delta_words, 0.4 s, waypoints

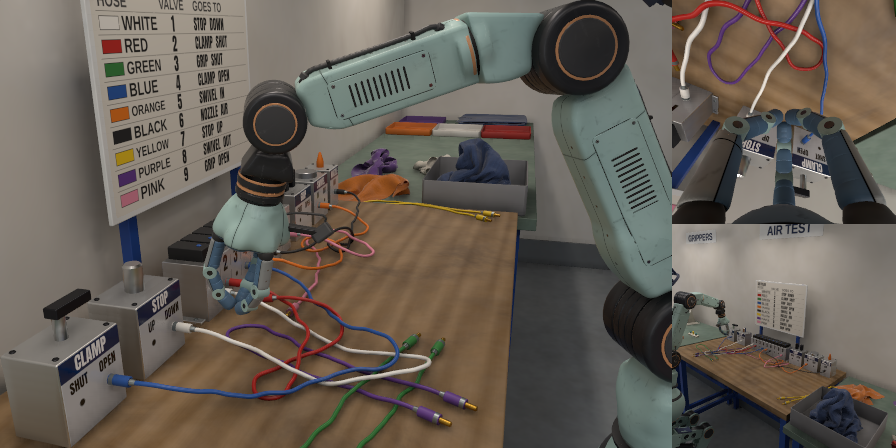R -132 337 733, -24 97 9, -36 0 -93, 4, tips 0 -10 147, 9 5 146, -9 5 146. Base. Camera 461, 0 30 95, 100 1 0

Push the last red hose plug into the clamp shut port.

R left 3 down 10 near 5 tipnear 4 cw 36 tipright 5 close 1t500499500i500500500m500500500 B500500500
